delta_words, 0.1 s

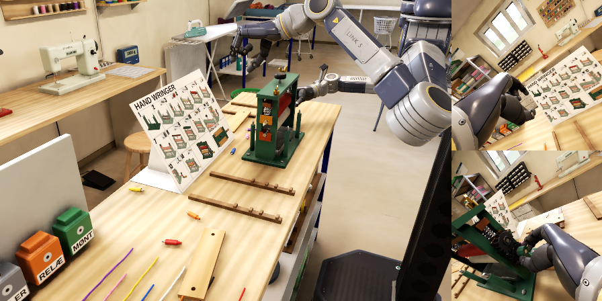R 256 491 1326, -45 33 -83, -88 -2 47, 16, tips 14 31 124, 22 63 125, 6 59 126, -10 43 56, -22 41 51. L 42 213 888, -39 91 18, 82 43 -38, 21, tips 15 -22 124, 15 -72 125, 7 -44 74, -10 -41 65, -22 -39 59. Base. Camera 600, 0 47 88, 100 0 0

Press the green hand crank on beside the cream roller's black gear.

R right 1 away 1 tipaway 0 close 15t505528489i498481493m500490495r500500500l501499501 L left 1 down 1 near 1 tipaway 0 close 1t500501500i500500500m500500500r500500500l500500500 B500500500
